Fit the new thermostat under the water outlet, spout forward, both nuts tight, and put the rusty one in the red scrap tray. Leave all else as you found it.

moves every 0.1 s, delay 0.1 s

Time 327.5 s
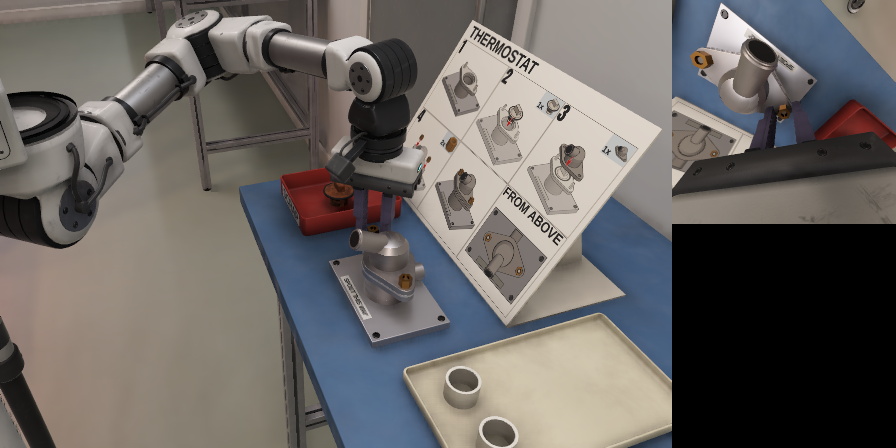C536 R513626414500600499403500525023e447581475

R500500500500439500500
R500500500500439500500
R500500500500439500500
R500500500500438500500
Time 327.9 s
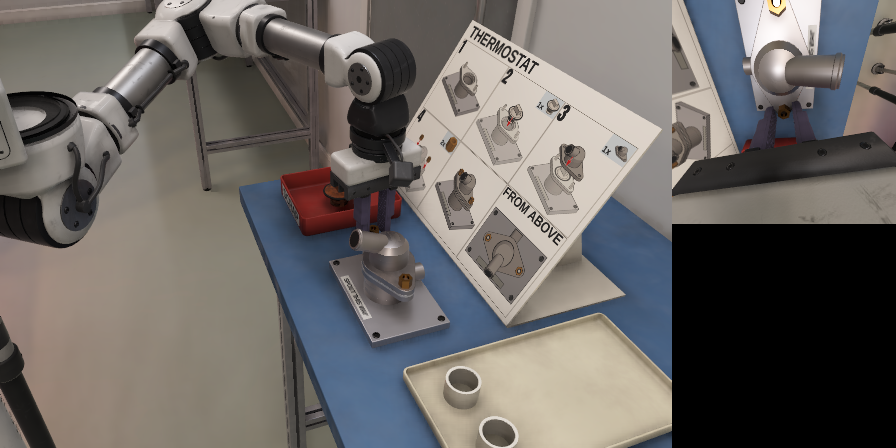C536 R513626414500600499420500441023e445573473

R500500501500450500500
R500499500500473499500
hold
hold
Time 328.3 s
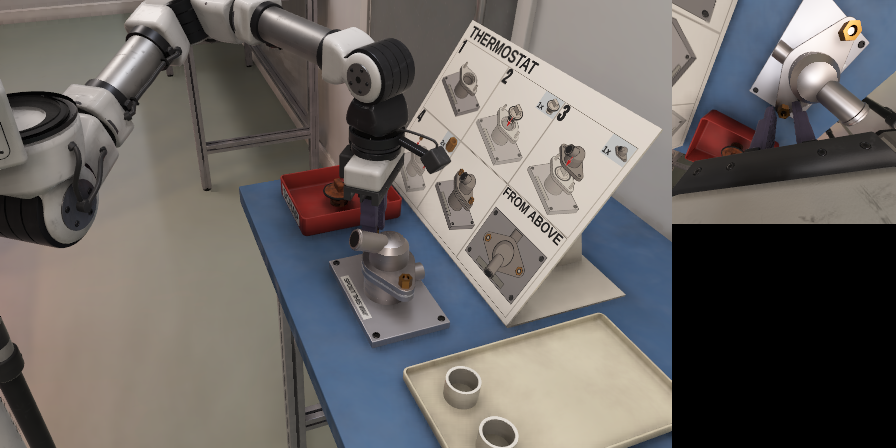C536 R513626414501600500465500406023e443565471

hold
hold
R500500500500500500494
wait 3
R500500501500500500494
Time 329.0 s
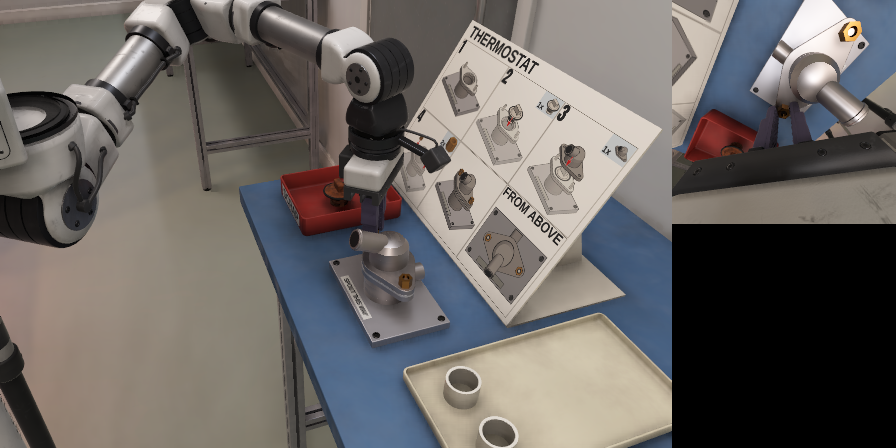C536 R513626414502600500465500406017e442565471

hold
R500500500500500500495
hold
R500500500500500500495
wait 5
R500500500500508500500
R500500500500523500500
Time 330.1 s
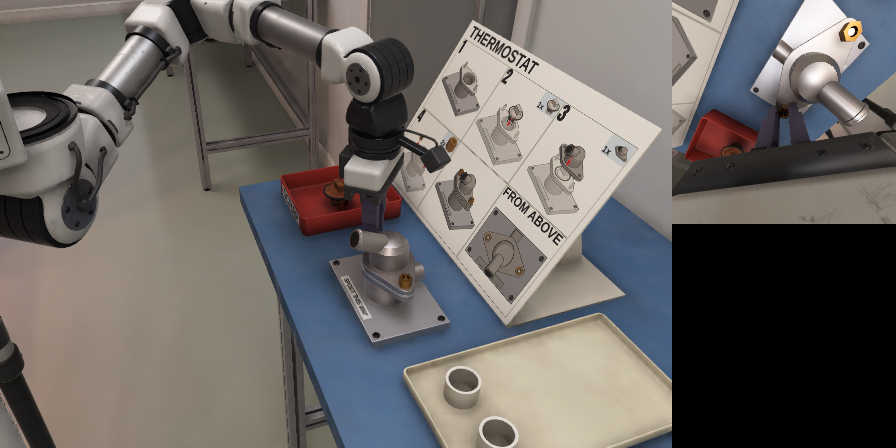C536 R513626414502600500465500406014e442565471

R500500500500536500500
R500500500500540500500
R500500500500541500500
R500500500500541500500
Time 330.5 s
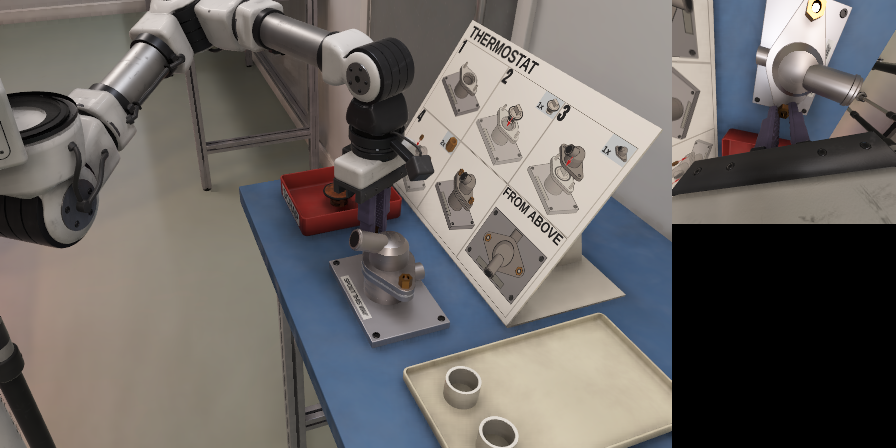C536 R513626414501600499428500430014e444570473

R500500500500541500500
R500500500500540500500
R500500500500540500500
R500500500500541500500
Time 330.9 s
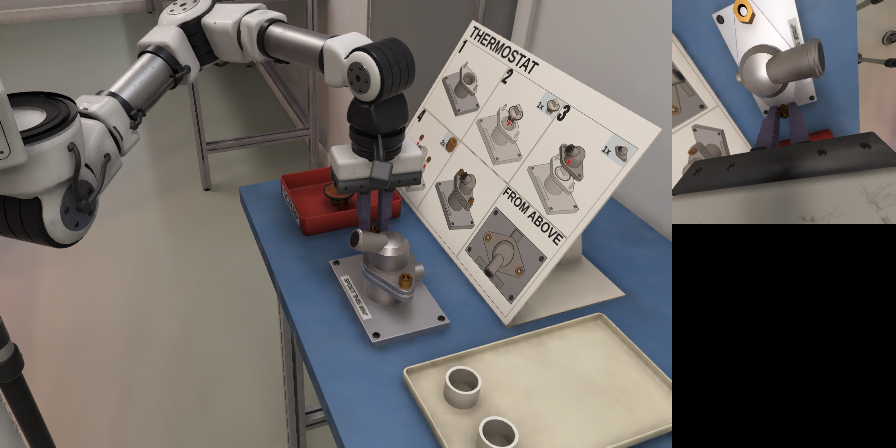C536 R513626414501600499401500483014e445576474

R500500500500541500500
R500500500500541500500
R500500500500541500500
R500500500501541500500
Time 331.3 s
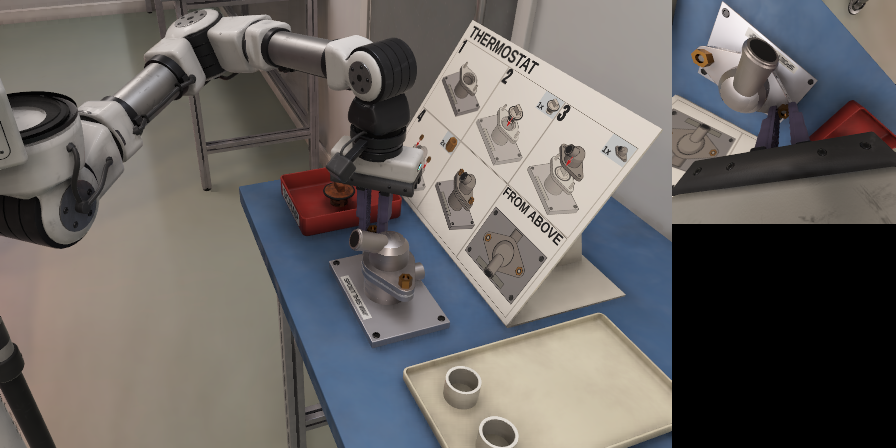C536 R513626414500600499412500548014e448583475

R500500500501540500500
R500500500500540500500
R500500500500541500500
R500500500500541500500
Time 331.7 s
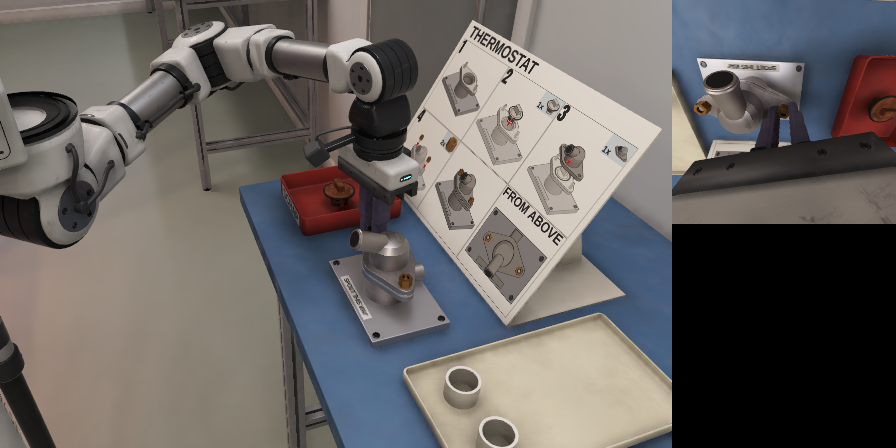C536 R513626414499600499448500585014e449586475

R500500500500541500500
R500500500500541500500
R500500500500541500500
R500500500500533500500
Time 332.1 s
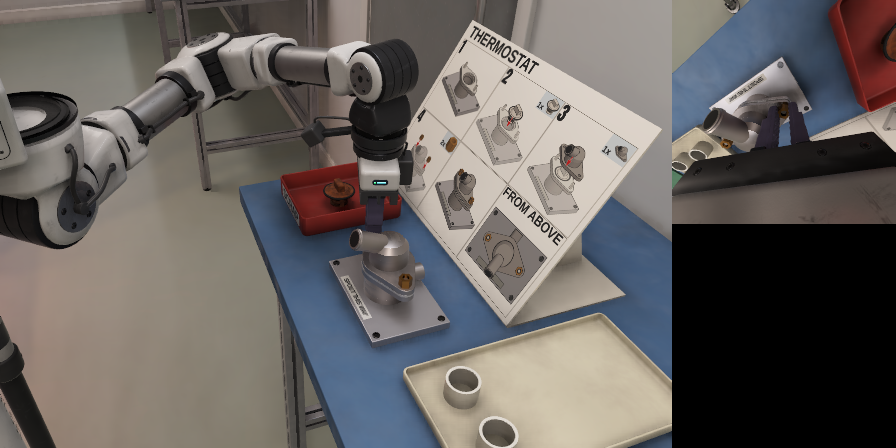C536 R513626414499600500505500600014e451590475

R500500500500517500500
R500500500500505500500
hold
hold
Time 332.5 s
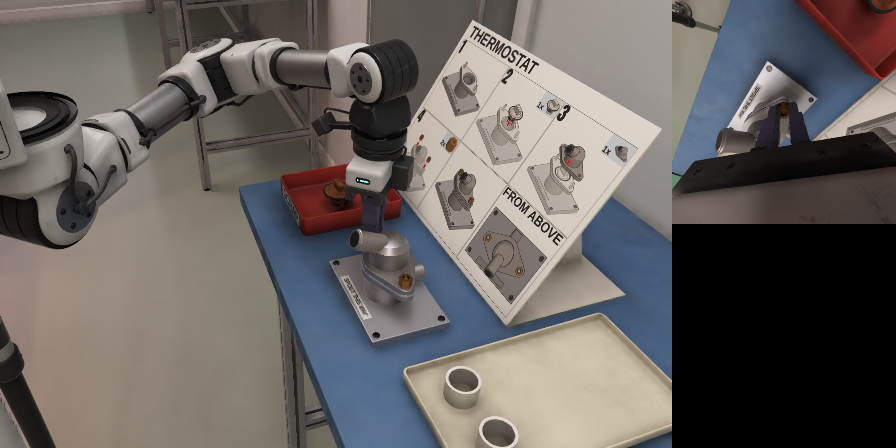C536 R513626414499600500535500594014e451592474

R500500500500500500514
R500500500500500500509
hold
hold
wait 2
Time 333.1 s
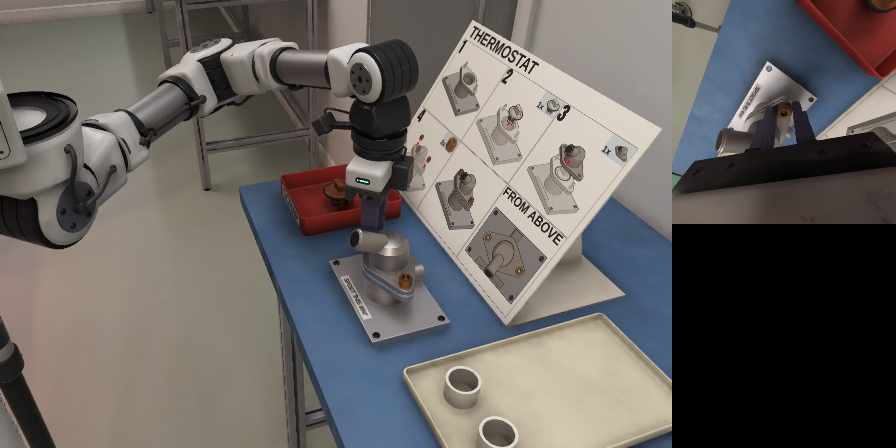C536 R513626414499600500535500594023e451592474

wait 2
R500500500500489500500
R500500500500465500500
R500500500500446500500
R500500500500440500500
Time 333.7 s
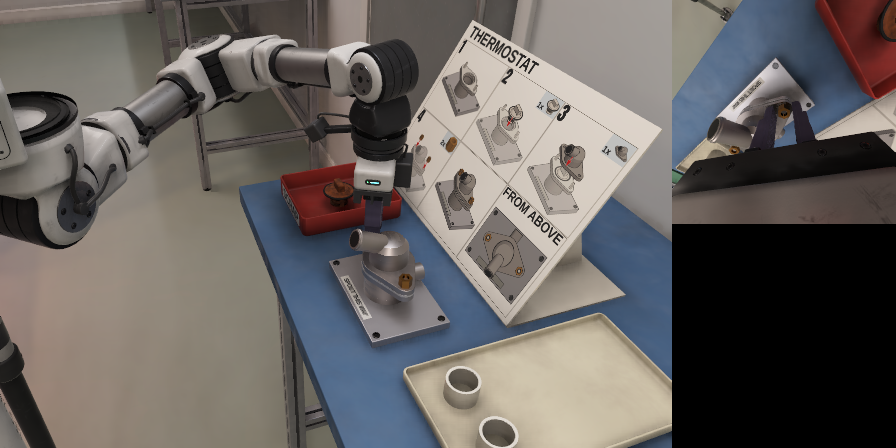C536 R513626414499600500492500600023e450589475

R500500500500439500500
R500500500500439500500
R500500500500438500500
R500500499499438500500
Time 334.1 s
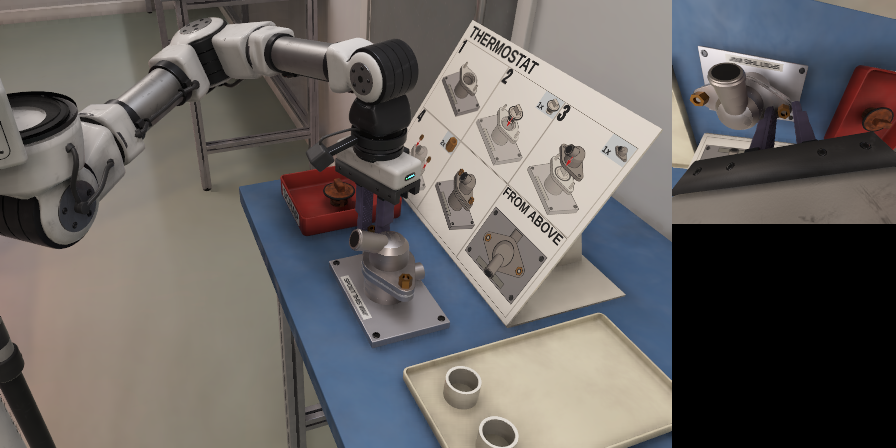C536 R513626414499600500424500565023e449584475

R500500499499439500500
R500500500500439500500
R500500501500439500500
R500500501500439500500
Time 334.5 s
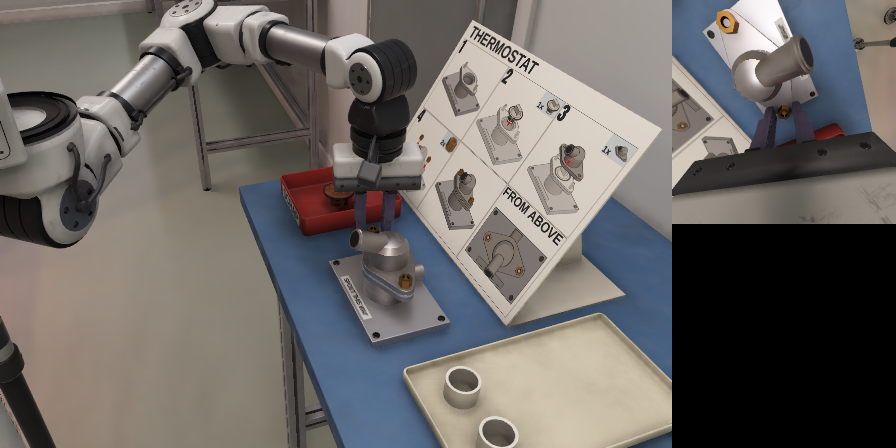C536 R513626413500600499402500481023e446576474

R500500500500438500500
R500499499500438500500
R500499500500450500500
R500500500500474499500
